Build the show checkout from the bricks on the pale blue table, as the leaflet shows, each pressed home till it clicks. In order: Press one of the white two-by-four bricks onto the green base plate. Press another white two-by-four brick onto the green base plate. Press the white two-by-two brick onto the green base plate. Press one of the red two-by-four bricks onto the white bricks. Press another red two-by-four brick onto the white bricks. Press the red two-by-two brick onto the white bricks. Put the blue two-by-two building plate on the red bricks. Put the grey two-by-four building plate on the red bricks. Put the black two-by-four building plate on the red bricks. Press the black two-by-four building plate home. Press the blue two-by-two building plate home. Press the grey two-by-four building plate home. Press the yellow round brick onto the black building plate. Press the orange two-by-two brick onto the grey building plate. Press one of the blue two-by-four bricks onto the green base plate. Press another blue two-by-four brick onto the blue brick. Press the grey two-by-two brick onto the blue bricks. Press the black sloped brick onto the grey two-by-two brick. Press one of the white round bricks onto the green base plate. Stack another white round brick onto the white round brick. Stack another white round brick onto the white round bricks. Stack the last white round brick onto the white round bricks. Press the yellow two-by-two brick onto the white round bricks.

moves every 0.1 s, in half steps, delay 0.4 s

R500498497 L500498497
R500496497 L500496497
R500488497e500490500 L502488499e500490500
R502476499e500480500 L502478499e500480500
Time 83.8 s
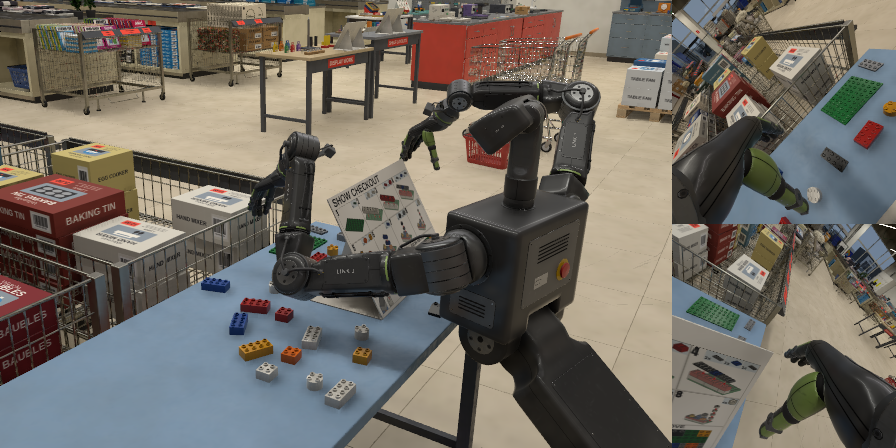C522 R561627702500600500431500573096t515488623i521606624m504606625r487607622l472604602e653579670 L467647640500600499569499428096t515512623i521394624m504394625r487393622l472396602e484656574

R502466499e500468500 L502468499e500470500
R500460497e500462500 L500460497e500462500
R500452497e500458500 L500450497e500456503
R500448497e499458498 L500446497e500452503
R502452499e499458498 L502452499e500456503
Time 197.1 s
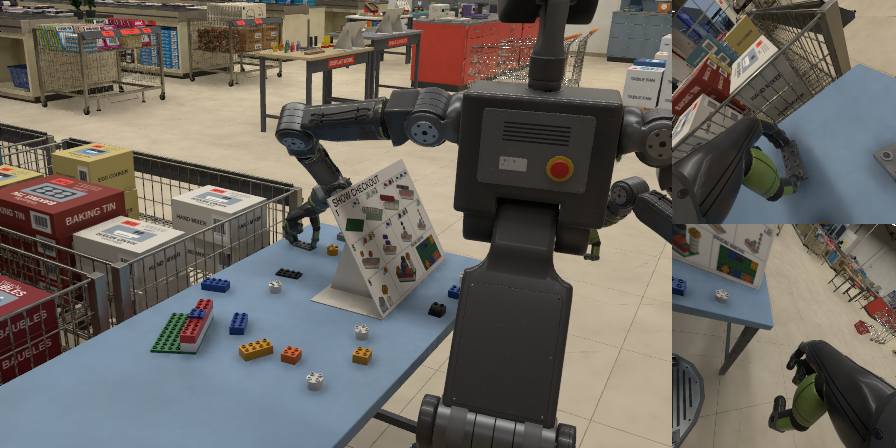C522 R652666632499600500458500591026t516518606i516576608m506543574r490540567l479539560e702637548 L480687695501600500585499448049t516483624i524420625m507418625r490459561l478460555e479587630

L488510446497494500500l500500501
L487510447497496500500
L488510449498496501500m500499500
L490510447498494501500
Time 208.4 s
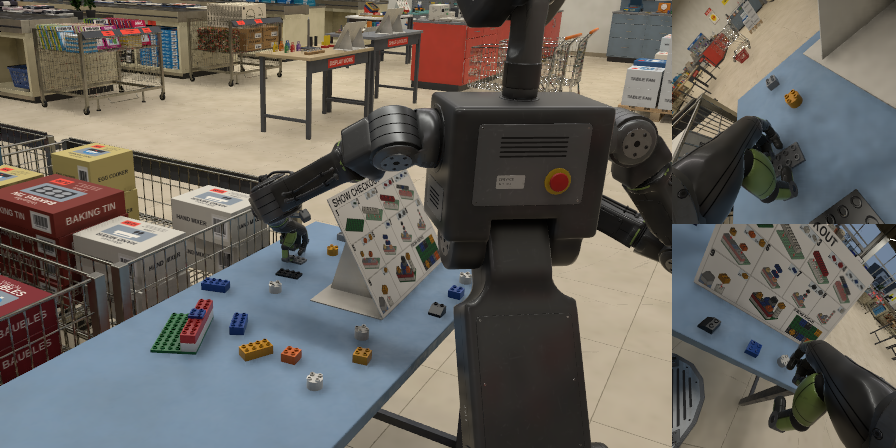C522 R603666624500600500422500563026t516518606i516576608m506543574r490540567l479539560e685637571 L477692675500600500450500413023t516479607i516426608m506457574r490460566l479461560e472618585

Lt501488499i501512500
L500500500t501490500i501511501
L502500499t500500501i500499500
Lt500500498i501504497m500500499r500500499l500500499
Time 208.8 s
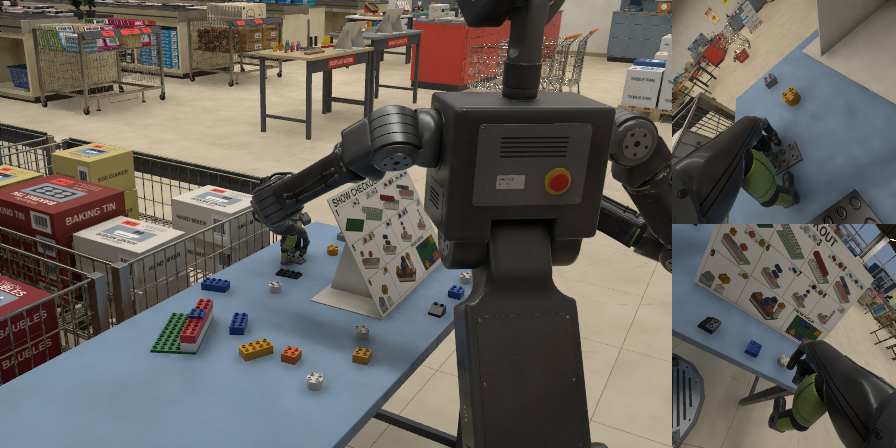C522 R603666624500600500422500563026t516518606i516576608m506543574r490540567l479539560e685637571 L477693675500600500451500413023t516480607i516426607m506457574r490460566l479461560e473618585

Lt500495496i502508495m500500497r500500497l500500497
Lt500492496i502512495l501500497
L500494497m500500497r500500497
L502472499t501488496i502514495m500500497r500500497l501499497e485482497
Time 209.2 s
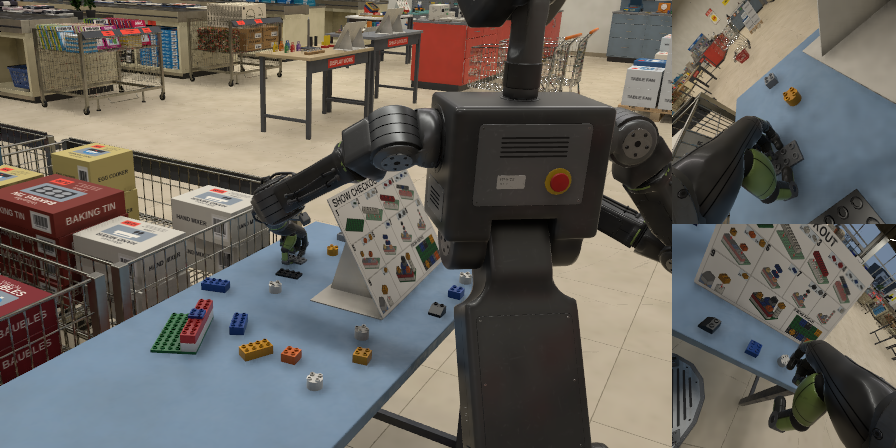C522 R603666624500600500422500563026t516518606i516576608m506543574r490540567l479539560e685637571 L476693675500600500450500413016t517475607i517432607m506457574r490460566l479461560e473618586

L499450493500502500500t501487495m500500497
L480450458500512500500m500500497r500500497l500500498
L461468417500524500500m500500497r500500497l500500498
L446478395500530500500
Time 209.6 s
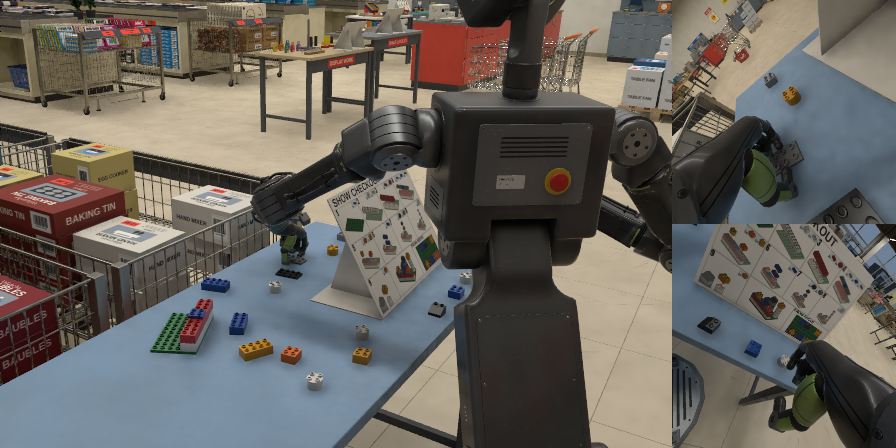C522 R603666624500600500422500563026t516518606i516576608m506543574r490540567l479539560e685637571 L477691675500600500450499413016t517475607i517433607m506456570r490460562l479461556e471617585

L446480390500536500500m500500497r500499498l500499498
L447480392499538498500
L446480395499538498500
L446478395499538498500m500499498r499499499l500499499
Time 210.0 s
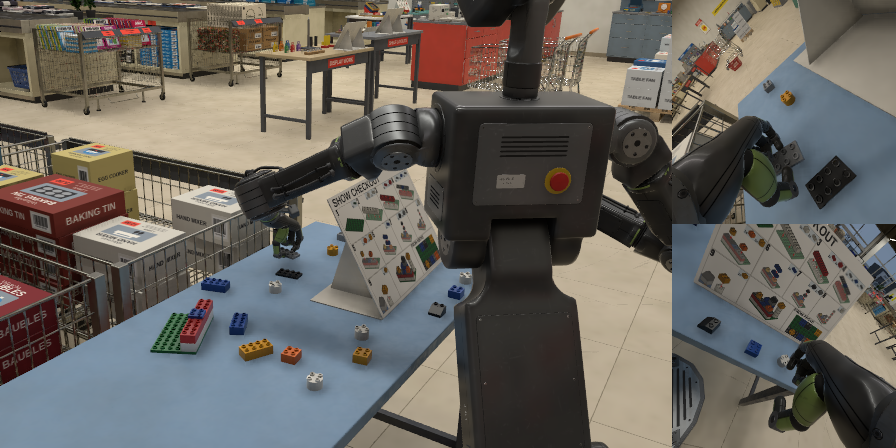C522 R603666624500600500422500563026t516518606i516576608m506543574r490540567l479539560e685637570 L469684661499600500439499421016t517475607i517433608m506456566r491460559l479460553e462611573

L445478393500538500500
L444480392500538500500e477456454
L445480393499538498500r500499499
L446480395499538498500
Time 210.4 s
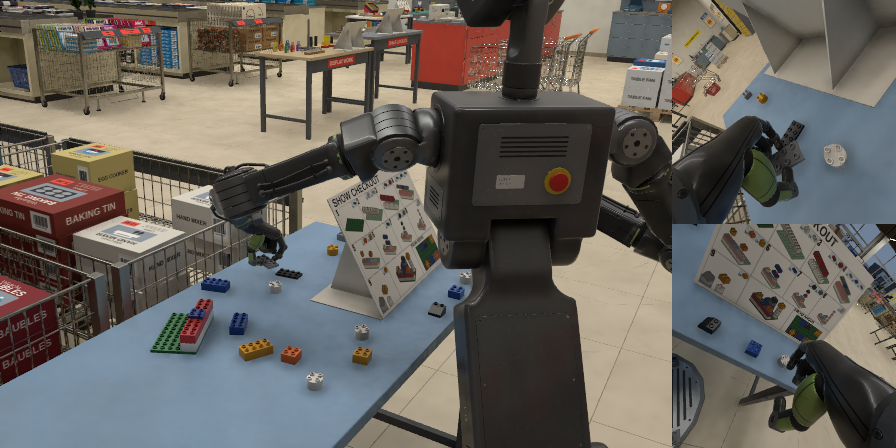C522 R603666624500600500422500563026t516518606i516576608m506543574r490540567l479539560e685637571 L458680638499600500419499441016t517475607i517433608m506456564r490459557l479459552e455605559

L448480396500538500500
L448482394500538500500
L446484395499538498500
L451488401499536498500
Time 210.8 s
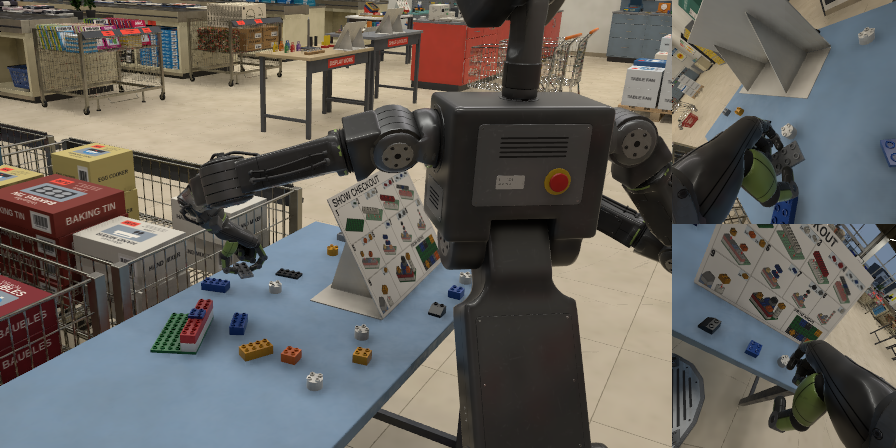C522 R603666624500600500422500563026t516518606i516576608m506543574r490540567l479539560e685637571 L446676615499600500406499466016t517475607i517433608m506455562r490458556l478458551e451596550

L457494412498532501500
L471510436498524501500
L485522464500518500500
L497520487499510498500
